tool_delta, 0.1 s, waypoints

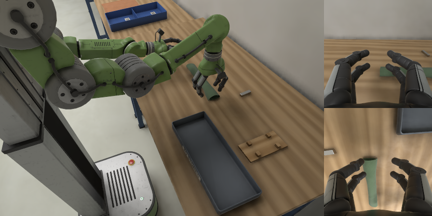R 146 569 623, 0 100 0, -95 0 -32, 63, tips 19 -39 147, 18 40 147, -18 39 146, -18 -39 147. L 56 528 867, 92 26 31, 32 0 -95, 40, tips 18 28 147, 18 -28 147, -18 -28 147, -18 28 146. Base. Camera 1498, -6 73 68, 100 8 0

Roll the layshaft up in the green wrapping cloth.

R490496501500500500484t500509499i500487498m500487499r500513498 L499500501500500499499t500500500i500500500m500500500r500500501 B500500500
